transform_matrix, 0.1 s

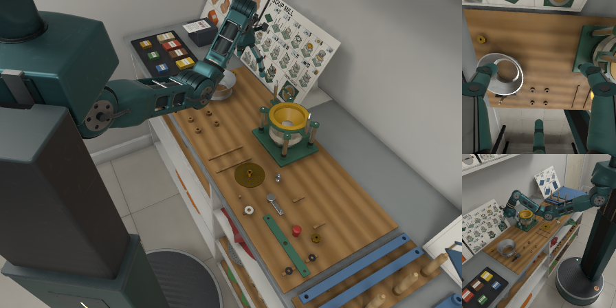R 619 -242 200, -1 0 -100, -99 -15 1, 148, tips 0 -83 152, 72 42 152, -72 42 152. Base. Camera -348 -338 864, 65 8 -76, 13 -99 0
matrix: 0.149 -0.989 -0.005 0.619 -0.989 -0.149 -0.001 -0.242 0.001 0.005 -1.000 0.200; gripper: 0.148; thumb: 0.000 -0.083 0.152; index: 0.072 0.042 0.152; middle: -0.072 0.042 0.152
base: 0.000 0.000 0.000

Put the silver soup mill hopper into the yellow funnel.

matrix: 0.183 -0.983 0.003 0.654 -0.983 -0.183 0.000 -0.199 0.001 -0.003 -1.000 0.162; thumb: 0.000 -0.084 0.152; index: 0.072 0.041 0.152; middle: -0.073 0.041 0.152
